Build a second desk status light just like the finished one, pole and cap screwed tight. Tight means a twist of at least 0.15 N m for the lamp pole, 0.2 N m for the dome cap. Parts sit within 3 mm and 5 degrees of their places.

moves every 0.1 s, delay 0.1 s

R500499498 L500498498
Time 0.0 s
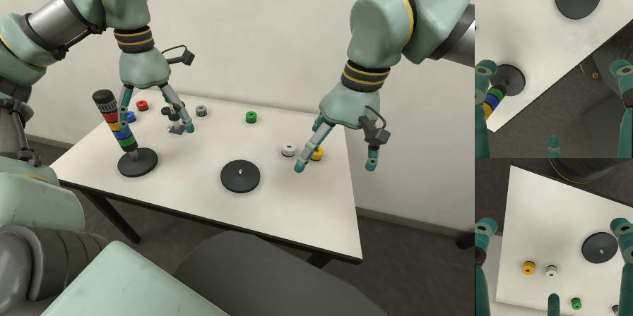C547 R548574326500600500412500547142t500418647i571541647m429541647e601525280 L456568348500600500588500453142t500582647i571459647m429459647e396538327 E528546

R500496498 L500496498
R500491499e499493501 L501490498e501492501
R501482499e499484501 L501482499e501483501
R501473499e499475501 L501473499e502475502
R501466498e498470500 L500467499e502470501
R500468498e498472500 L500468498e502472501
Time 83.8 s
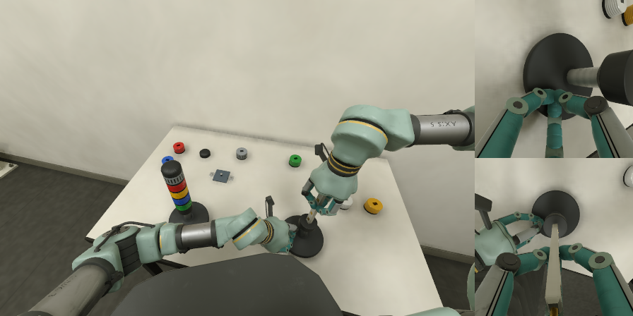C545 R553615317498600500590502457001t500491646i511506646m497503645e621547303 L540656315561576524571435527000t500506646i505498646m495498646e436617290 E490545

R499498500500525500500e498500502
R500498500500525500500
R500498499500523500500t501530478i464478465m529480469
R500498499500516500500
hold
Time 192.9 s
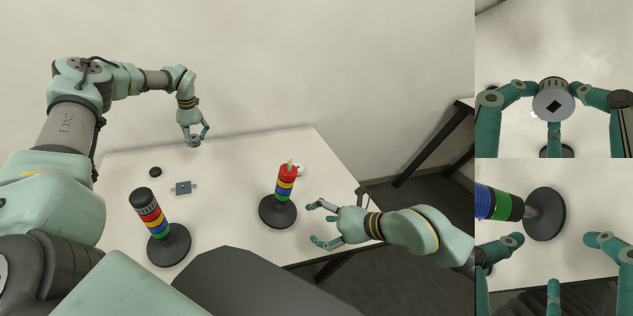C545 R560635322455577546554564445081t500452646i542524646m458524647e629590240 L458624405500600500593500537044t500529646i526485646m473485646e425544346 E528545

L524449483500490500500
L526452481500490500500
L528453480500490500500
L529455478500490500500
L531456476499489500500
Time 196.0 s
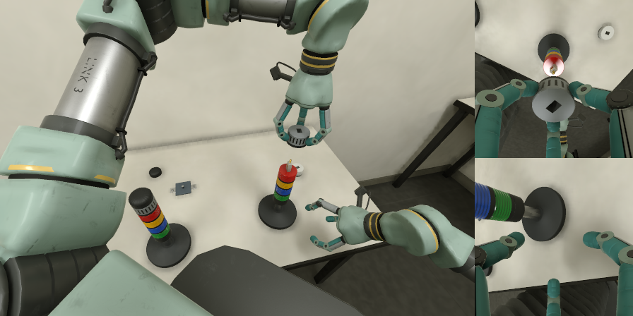C545 R560636322455577546554564445081t500452646i542524646m458524647e629590239 L536572345500600500532500595044t500529646i526485646m474485646e466509341 E528545

L497514500
L498519500500499500500
L498523501
L498524501
L497523501
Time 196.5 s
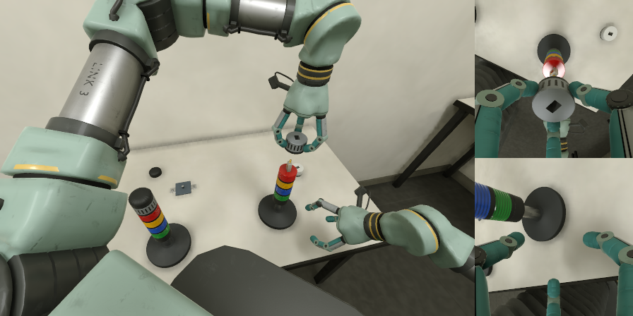C545 R560636322455577546554564445081t500452646i542524646m458524647e629590239 L536579346500600500531500595044t500529646i526485646m474485646e466512342 E528545

L497521500
L498519499
L499516499
L499513499
L498510500
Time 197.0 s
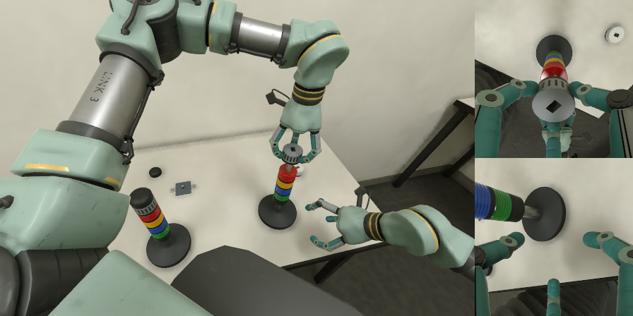C545 R560636322455577546554564445081t500452646i542524646m458524647e629590239 L536589346500600500531500595044t500529646i526485646m474485646e466519345 E528545

L498507499
L498506499
L499506499
L499506500
L499506500
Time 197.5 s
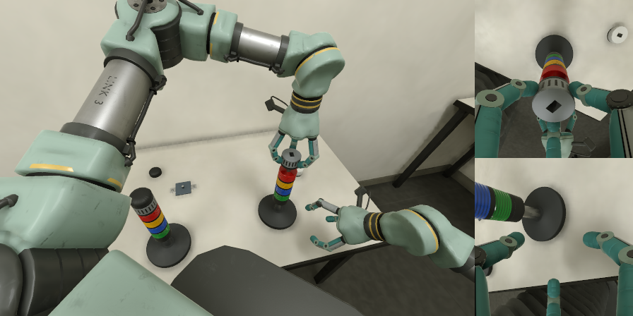C545 R560636322455577546554564445081t500452646i542524646m458524647e629590239 L536592346500600500531500595044t500529646i526485646m474485646e466520346 E528545

L499505500
hold
hold
L498499499
hold
hold
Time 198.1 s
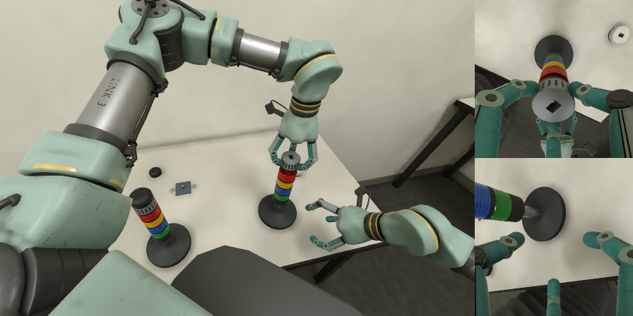C545 R560636322455577546554564445081t500452646i542524646m458524647e629590239 L536594346500600500531500595044t500529646i526485646m474485646e466522346 E528545

L498501500
L498504500
L498509500
L498512499
L498513499i479512490m520512491
L498510499
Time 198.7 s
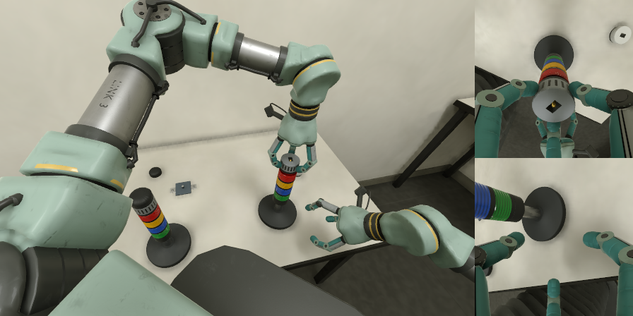C545 R560636322455577546554564445081t500452646i542524646m458524647e629590239 L536597346500600500531500595044t500529646i526485646m474485646e467523347 E528545

L498506500
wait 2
Lt500491497i489507496m511506496
Lt500501500i500501500m501500500
Lt500502500i501500500m499500500
Lt500503500i502499500m498499500
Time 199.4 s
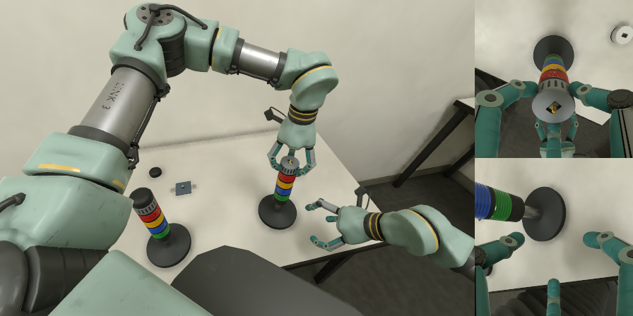C545 R560636322455577546554564445081t500452646i542524646m458524647e629590240 L536599346500600500531500595045t500529646i526484646m472484646e467525347 E528545

Lt500503500i503498500m498499500
Lt500508500i507496500m494496500
Lt500515500i514492500m486492500
Lt500514500m489493500
Lm493496500
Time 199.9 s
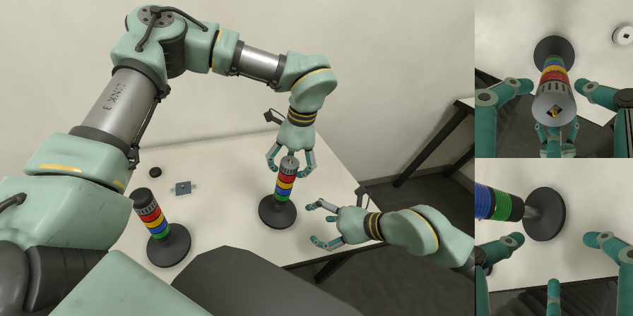C545 R560636322455577546554564445081t500452646i542524646m458524647e629590239 L535600346500600500531500595064t500540646i534480646m465480646e467525347 E528545

hold
hold
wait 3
R498499500t500505500i496498500m504498500 L500491499
R497500501 L500483499
R496500502t500505500i496498500m504498500 L500471499
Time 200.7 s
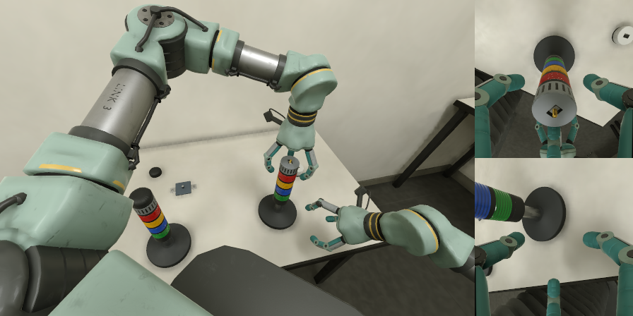C545 R560636322455577546554564445077t500454646i540523646m460523647e629590240 L536599346500600500531500595081t500549646i542476646m458476646e467524347 E528545

R495501503t500505500i496498500m504498500 L496464501
R494502504t500505500i496498500m504498500 L485461505500498500500
R493503504t500505500i496498500m505497500 L471465511500496500500
R493504505t500505500i496498500m505497500 L459476517500495500500
R493503505t500505500i496497500m505497500 L453487521500494500500
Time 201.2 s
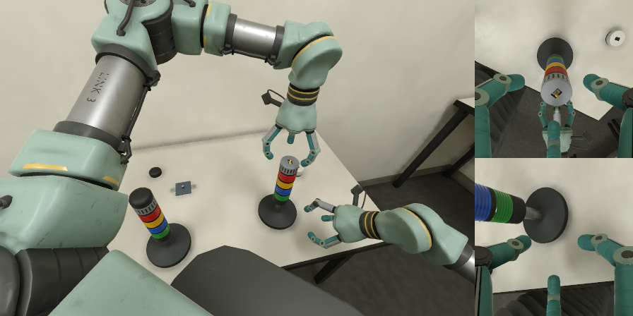C545 R558637324455577546554564446064t500461646i535521647m465520647e627591241 L532587347500600500529500596081t500549646i542476646m458476646e462517345 E528545

R493503505500499500500t500505500i496497500m505497500 L450496522500494500500
R494503504t500505500i496497500m505497500 L449499522500493500500
R494504504t500505500i496498500m505497500 L447500521500494500500
R494504504t500505500i496498500m505497500 L446501520500493501500
R494503505t500505500i496498500m505497500 L446503519500494501500
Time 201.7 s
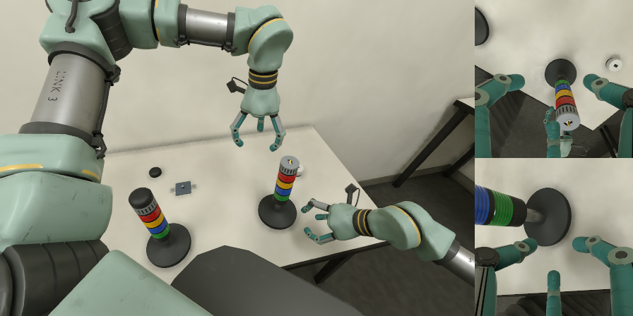C545 R556638326454577545554564446048t500469646i530517647m472516647e626593244 L512584356500600500520500598081t500549646i542476646m458476646e442517344 E528545

R494503505t500505500i496498500m505497500 L447504518500494501500
R494504505t500505500i496498500m505497500 L448504518500494500500
R494505504t500505500i496498500m505497500 L448505518500493500500
R494505504t500504500i496498500m505497500 L448505519500493500500
R494504504t500504500i496498500m505497500 L448506519500493500500
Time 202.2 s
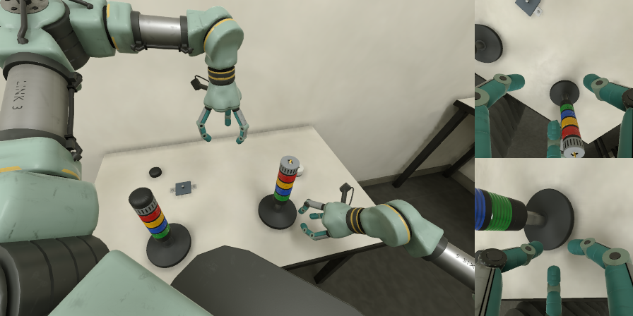C545 R554641328454577545554564446033t500477646i524514647m480512647e624594246 L490586364500600499511500599081t500549646i542476646m458476646e423521341 E528545

R494503504t500504500i496498500m505497500 L448506519500493500500e469508487
R495503504t500504500i496498500m505497500 L448507519500493501500
R495504504t500504500i496497500m505497499 L448508520500493501500
R495504504t500505500i496497500m505497499 L448510519500492501500
R494504504t500504500i496497500m505497500 L448513517500492500500e473522489
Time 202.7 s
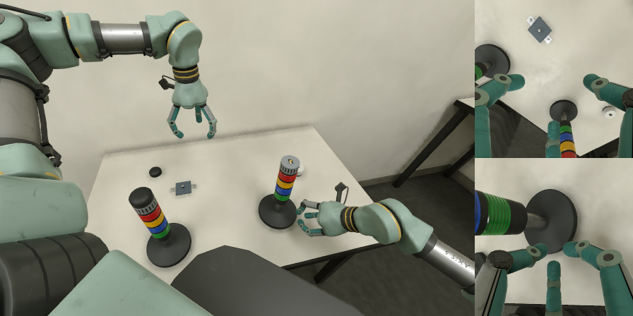C545 R552642330454577545554564446019t500484646i518511647m487507647e622596248 L468589372500600499501501600081t500549646i542476646m458476646e409525335 E528545

R495504504t500505500i496498500m504498500 L448516515501492500500
R495504505t500505500i495498500m504498500 L449520514501492500500
R496504504t500505500i495498500m505497500 L451523515501492501500
R495504504t500505500i495497500 L454526515500492501500e485523493
R496505503t500505500i495497500 L456528516500493501500
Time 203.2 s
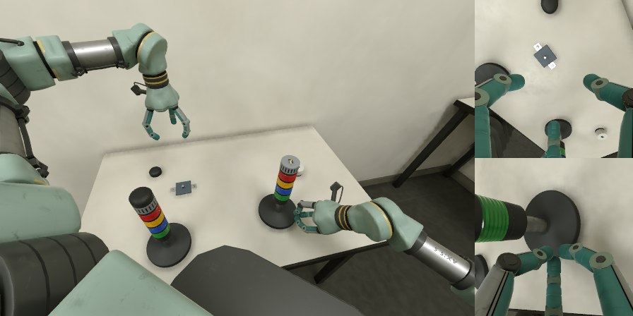C545 R550644332454577545554564446004t500491647i512507647m493504647e620597250 L447596379501600500489500599081t500549646i542476646m458476646e397534329 E528545

R496505504i495497500 L457531515500493500500
R496505504i495497500 L458532514500493500500
R496505504t500506497i494497497m507495496 L460535513501492500500
R495505503t500516491i483490488m519488487 L463537512501493501500
R496506503t500524484i473484476m529482475 L467540511501493501500
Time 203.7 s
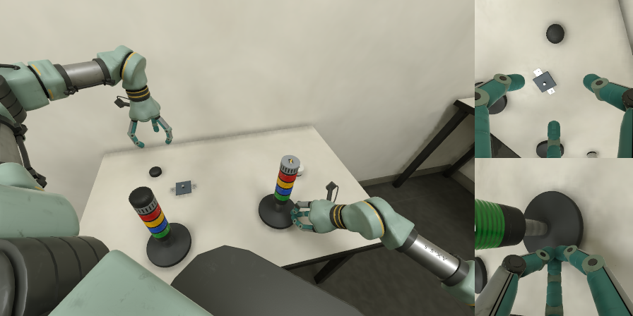C545 R548647334454577545554564446000t500493648i507504648m494504648e618598252 L428609386500600499478501598081t500549646i542476646m458476646e392542326 E528545

R496506503t500533474i463479461m538477458 L470542510500493500500
R496506503i464479462 L476543508500494500500
R496504503 L482542507501495500500
R496503502m537477459 L489537505
R497502502 L493530503501497500500
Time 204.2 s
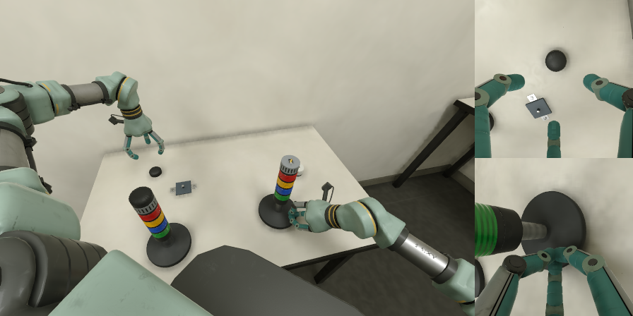C545 R546649336454577545554564446000t500496646i506504646m496504647e616600253 L416628390500600499469501595081t500549646i542476646m458476646e393549327 E528545

R498502501 L496521501
R499501500 L498513501
L499506501
hold
hold
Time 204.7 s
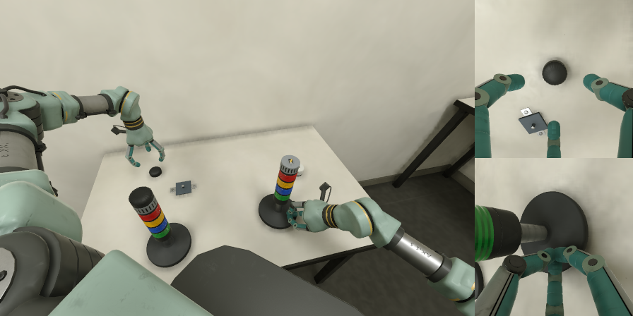C545 R546650336454577545554564446000t500496646i506504646m496504647e615601254 L414637391500600499467501594081t500549646i542476646m458476646e394552329 E528545

hold
R500500499 L502502500
R500501499 L502505499
R500502500 L502509499
R501502500 L501512499
R501502500 L501515500501500500500e507503506
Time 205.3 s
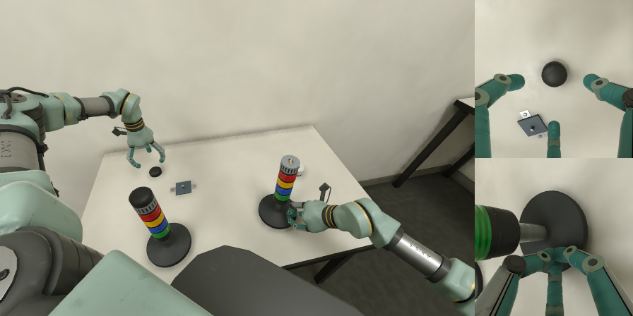C545 R546651336454577545554564446000t500496646i506504646m496504647e615601254 L414639391500600499466501594081t500549646i542476646m458476646e395553329 E528545

R501503500 L500517500
R501503499 L500519500
R501504499 L500520500
R501504499 L501520500
R501504499 L501519500
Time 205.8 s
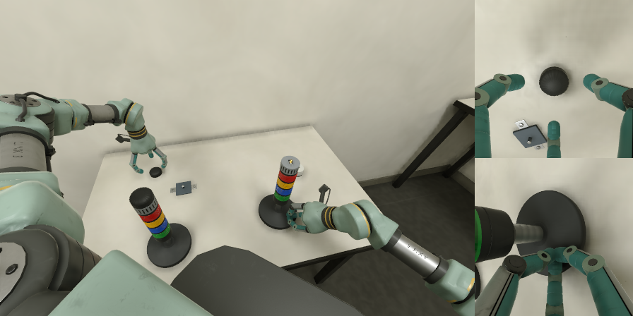C545 R546653337454577545554564446000t500496646i506504646m496504647e615602254 L414648391500600500466500594081t500549646i542476646m458476646e397556331 E528545

R500504499 L501518499
R501504499500501500500 L502517499
R501505499m537477460 L502514500
R501505500 L502511500
R501506500 L501507500
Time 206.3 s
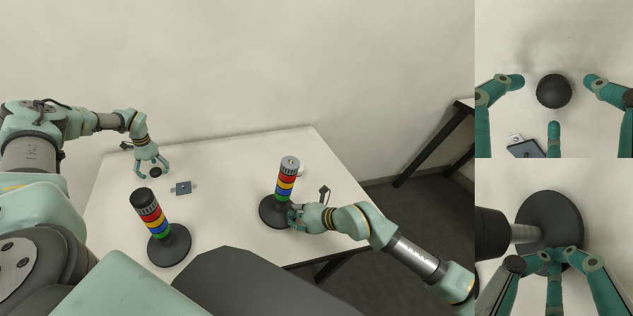C544 R546654337454576546554565446000t500495646i506503646m496503647e614603253 L414656391500600500466500594081t500549646i542476646m458476646e400559333 E528545

L502504500
L501502500
hold
hold
hold
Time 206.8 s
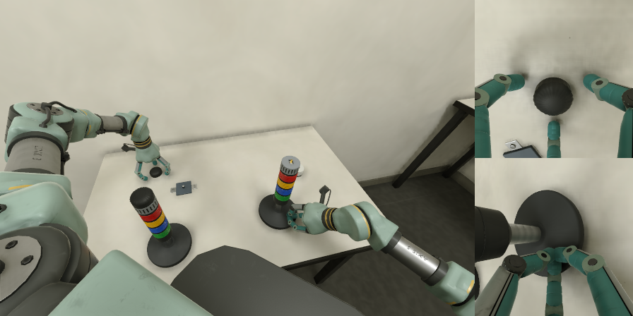C544 R547654337454576546554565446000t500495646i506503646m496503646e615603253 L414658391500600500466500594081t500549646i542476646m458476646e401561334 E528545

hold
hold
L502498499
L503498499
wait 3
Lt500497500i498502500m502501500
Lt500495500i496503500m504502500
Lt500495500m504502500
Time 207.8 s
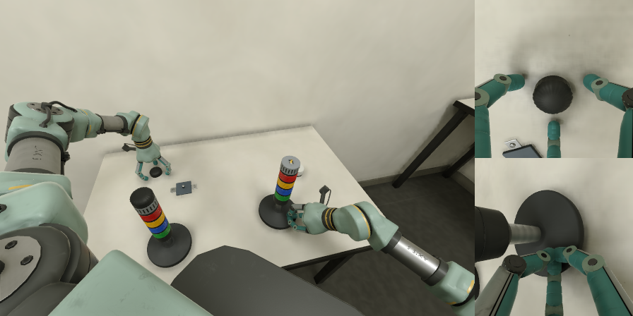C544 R547654337454576546554565446000t500495646i506503646m496503646e615603253 L415658391500600500466500594080t500548646i541476646m458476646e401561334 E528545

Lt500495500i496502500m504502500
Lt500496500i496502500m504502500
Lt500496500i496502500m504502500
Lt500496500i496502500m504502500
Lt500496500i496502500m504502500
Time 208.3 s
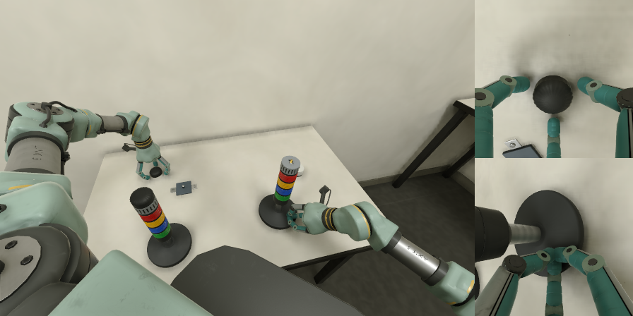C544 R547654337454576546554565446000t500495646i506503646m496503646e615603253 L415658391500600500466500594066t500541646i535480646m464479646e401561334 E528545

Lt500496500i496502500m504503500
Lt500496500i496502500m504503500
Lt500496500i496502500m504503500
Lt500496500i496502500m504502500
Lt500496500i496502500m504502500
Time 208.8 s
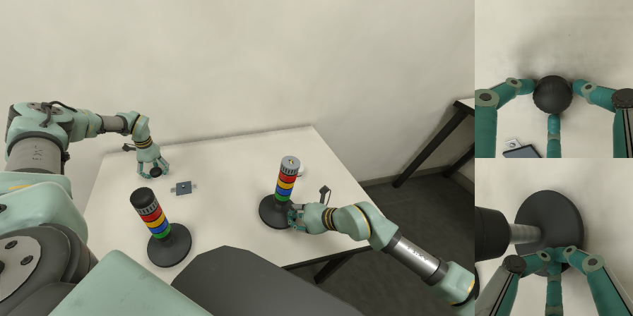C544 R547654337454576546554565446000t500495646i506503646m496503646e615603253 L415658391500600500466500594053t500534646i530482646m470483646e401561334 E528545

Lt500496500i496503500m504502500
Lt500496500i496503500m504502500
Lt500499500i499501500m501501500
Lt500494498i491506497m509505497
Lt500488495i484510493m516509493
Lt500485494i480512491m519511491
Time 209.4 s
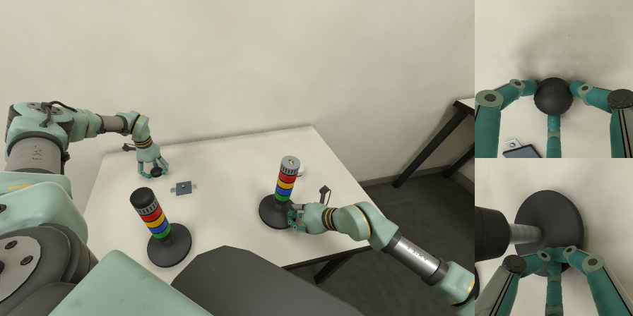C544 R547654337454576546554565446000t500495646i506503646m496503646e615603253 L415658391500600500466500594045t500531647i527484647m474485647e401561334 E528545

hold
Lm517510493
L501497499
L501494499
L501490499
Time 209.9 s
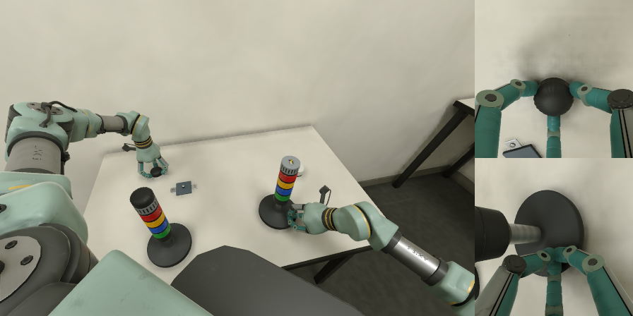C544 R547654337454576546554565446000t500495646i506503646m496503646e615603253 L415658391500600500467500594043t500530646i526485646m475486646e401561334 E528545

L500487499
L500484500
L500481500
L501485499
hold
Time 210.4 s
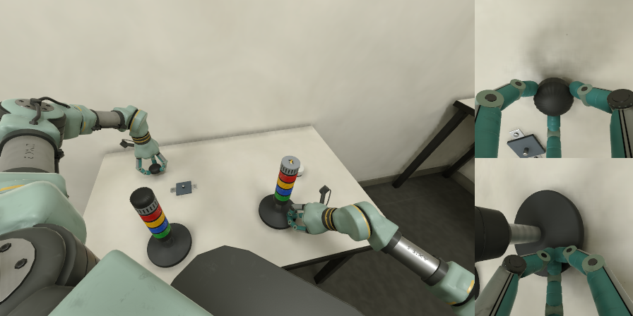C544 R547654337454576546554565446000t500495646i506503646m496503646e615603253 L415652391500600500467500594043t500530646i526485646m476486646e399558333 E528545

hold
L501498500
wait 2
L501493499500499500500
L503486498500498500500
L504476497500497500500
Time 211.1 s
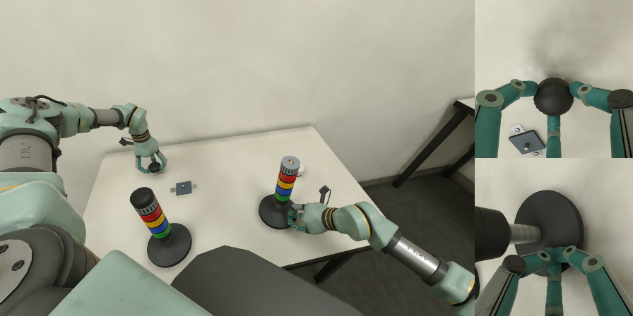C544 R547654337454576546554565446000t500495646i506503646m496503646e615603253 L415650391500600500466500594043t500530646i526485646m476486646e399557332 E528545

L507468496500496500500
L508460495500494500500
L512455494500493500500
L514453493500493500500
L516452492500493500500
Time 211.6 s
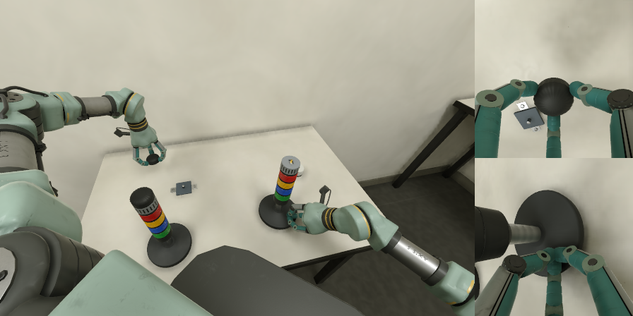C544 R547654337454576546554565446000t500495646i506503646m496503646e615603253 L419636390500600500459500591043t500530646i526485646m476486646e395552329 E528545

L518454492499492500500e497484496
L519455492499492500500
L523456492499491500500
L526457490500491500500
L529459489500491500500
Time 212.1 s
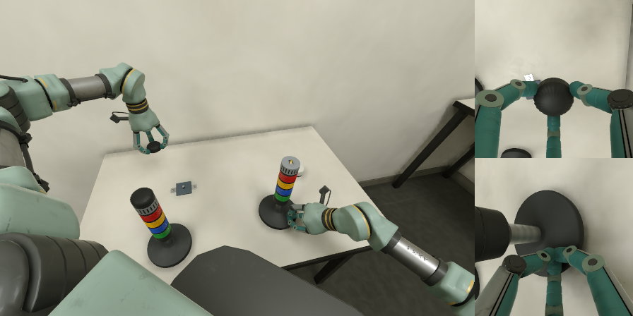C546 R546655335454576546554565446000t500495646i506503646m496503646e614603251 L426617384500600500448500586043t500530646i526485646m476486646e391546324 E528545

L530461488500491500500
L532463487499491500500i482512491m516511493
L533465486499491500500
L535468485499491500500e513482508
L536469486500492500500
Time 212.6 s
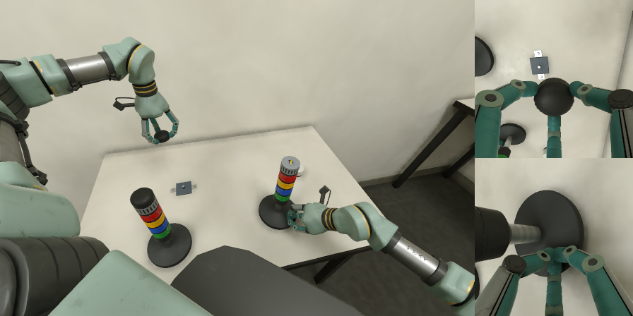C546 R546655335454576546554565446000t500495646i506503646m496503646e614603251 L439602379500600500437500578043t500530646i525485646m475486646e393541325 E528545

L537470485500492500500
L538470484500492500500
L539472484500491500500
L540473484499491500500
L542475484500491500500
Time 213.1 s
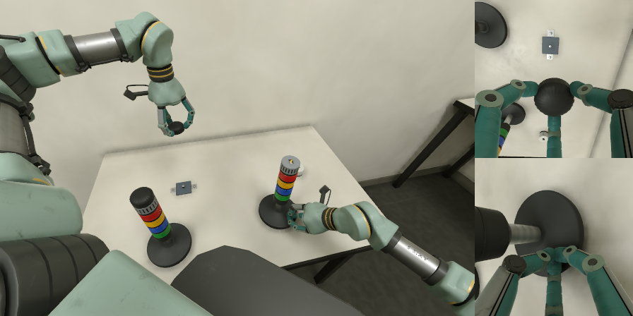C544 R547654337454576546554565446000t500495646i506503646m496503646e615603253 L456588375500600501428500569043t500530646i525485646m475487646e400533331 E528545

L543477483499491500500
L544481482500491500500
L545485482500491500500
L546488482500490500500
L547489483500489499500
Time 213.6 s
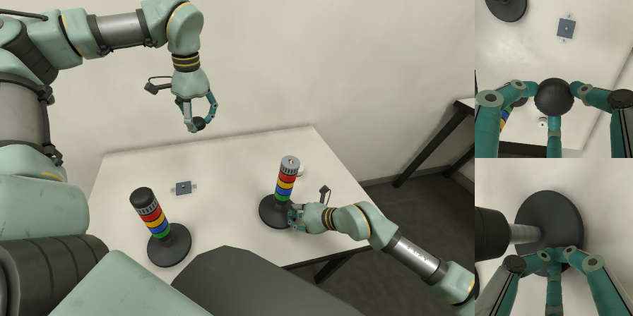C545 R547655337454576546554565446000t500495646i506503646m496503646e616604254 L475581368500600500419499558043t500530646i525485646m475487646e411528336 E528545

L547491482500489499500t500485495i483513492m516509494
L547493482500489499500e536491513
L546494482499489500500
L546494483500489500500
L547495483500489500500
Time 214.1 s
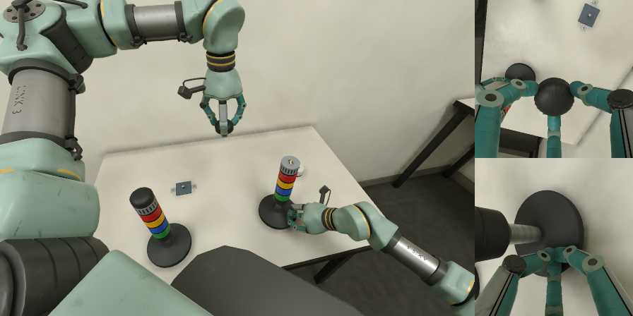C544 R546654337454576546554565446000t500495646i506503646m496503646e614603253 L494577361500600500410500544043t500530646i526486646m475486646e425523342 E528545

L548496482500489499500
L548496483500488499500
L547496483500488499500
L547496483500488500500
L547498482500489500500
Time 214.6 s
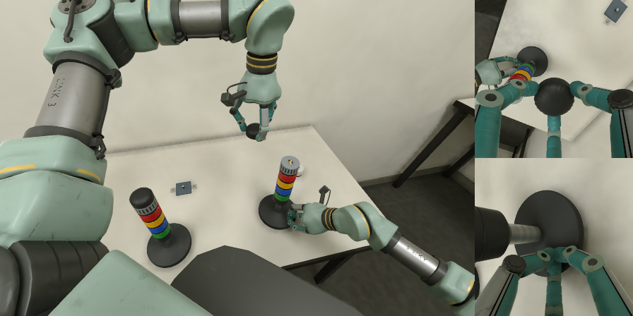C544 R546654337454576546554565446000t500495647i506503646m496503646e614603253 L514576354500600500404500528043t500530646i526486646m475486646e443521346 E528545

L546498483500489500500
L542498485500490499500
L535498487500491499500
L528498489500493499500
L519499492500495500500
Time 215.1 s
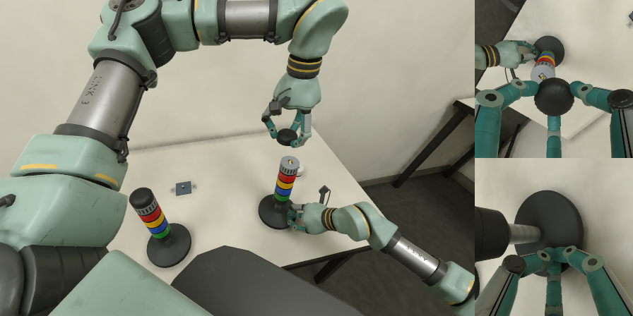C545 R547655337454576546554565446000t500495647i505503646m496503646e615604254 L533576348500600500401500513043t500530646i526486646m476486646e462521347 E528545

L512499495500497500500
L506499497500498500500
hold
hold
hold
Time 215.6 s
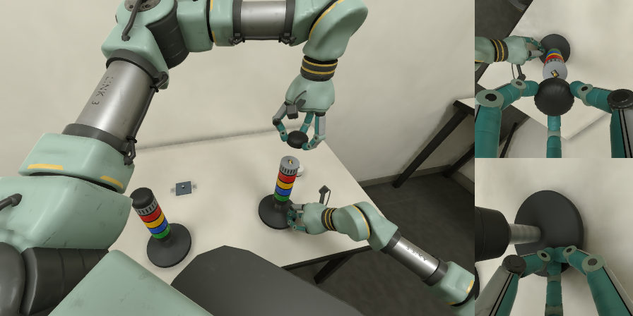C545 R547655337454576546554565446000t500495647i506503646m496503646e615604254 L538576346500600500400500509043t500530646i526486646m476486646e468521346 E528545

hold
hold
L499500500
L498500500
Lm515510493
L498500500
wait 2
L499502500
L499506500
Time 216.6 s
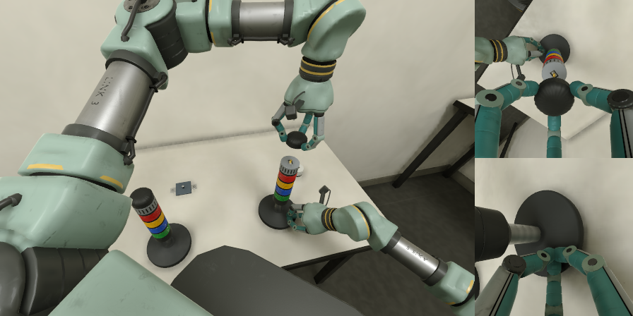C545 R547655337454576546554565446000t500495647i506503646m496503646e615604254 L537576346500600500400500509043t500530646i526486646m475487646e467522346 E528545

L499511500
L499515500
L499518500
L499520499
L499520500
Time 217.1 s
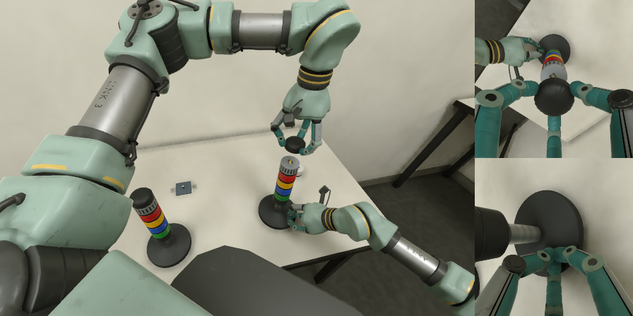C545 R547655337454576546554565446000t500495647i506503646m496503646e615604254 L537581346500600500400500509043t500530646i526486646m475487646e467525347 E528545

L499519500
L499517500
L500513500
L500510500
L500506500
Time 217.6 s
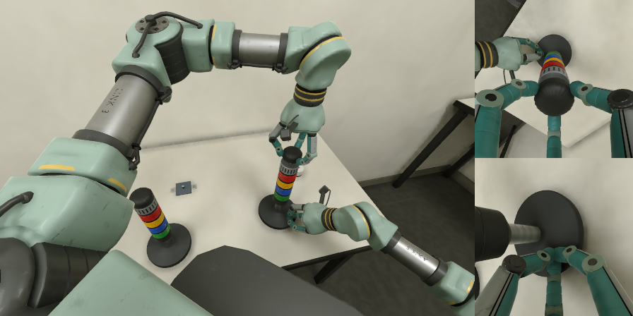C545 R547655337454576546554565446000t500495647i506503646m496503646e615604254 L537590346500600500400500509043t500530646i526486646m475487646e467530349 E528545

hold
hold
hold
L499500500
L499501499
L499502499
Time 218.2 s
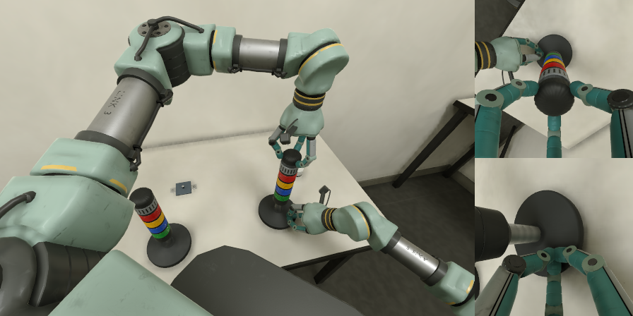C545 R547655337454576546554565446000t500495647i506503646m496503646e615604254 L537591346500600500400500509043t500530646i526486646m475487646e467531349 E528545

L499502499
L499502500
L499502500
L499502500
L499502500
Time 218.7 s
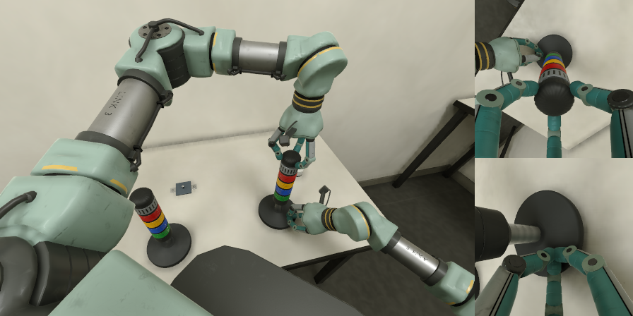C545 R547655337454576546554565446000t500495647i506503646m496503646e615604254 L537593346500600500400500509043t500530646i526486646m475487646e467532349 E528545

hold
Lt501484494m514510494
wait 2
L499500500
hold
L499501501
L499501501500501500500
L499501501500506500500
L499501501500513500500
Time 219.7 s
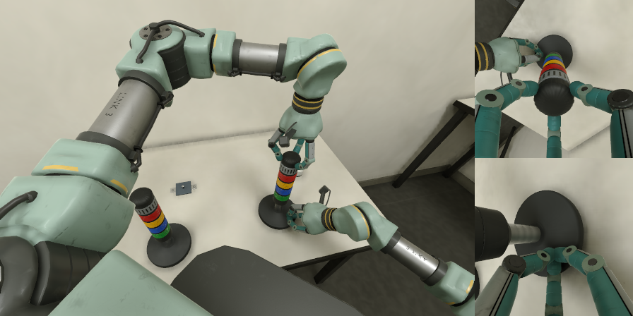C545 R547655337454576546554565446000t500495647i506503646m496503646e615604254 L537593346500600500400500509043t500530646i526485646m475486646e467533349 E528545

L499501500501522500500
L499501500501530499500
L499501500500535499500
L499501500500537500500
L499501500500537500500
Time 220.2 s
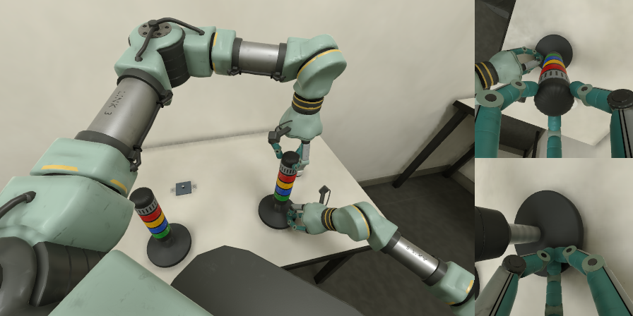C545 R547655337454576546554565446000t500495647i506503646m496503646e615604254 L537593346500600500410500545043t500530646i525485646m475487646e467531349 E528545

L499501500501538500500
L499501501500538500500
L499501501500538500500
L499501501500537500500
L499501501500537500500
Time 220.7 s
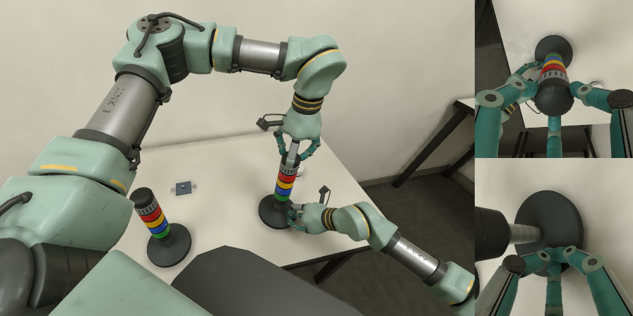C545 R547655337454576546554565446000t500495647i506503646m496503646e615604254 L537593346500600500442500582043t500529646i525485646m475487646e467529349 E528545

L499501501500537500500
L499501501500538500500
L500501501500538499500
L500501500500538499500i484514492m516510493
L500501500500537499500
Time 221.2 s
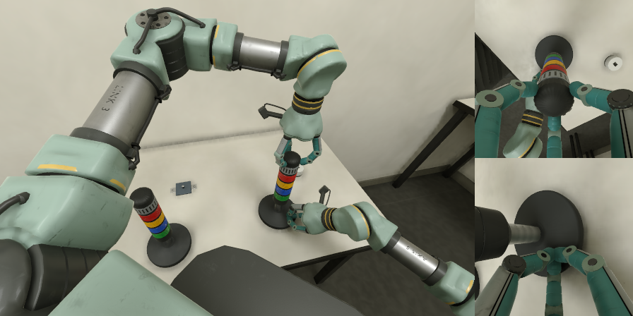C545 R547655337454576546554565446000t500495647i506503646m496503646e615604254 L537593346499600500493500600043t500529646i525485646m475487646e468527348 E528545

L500501501500537500500
L500501501500537500500
L500501501500538500500
L500501501500538500500
L500501501500538500500
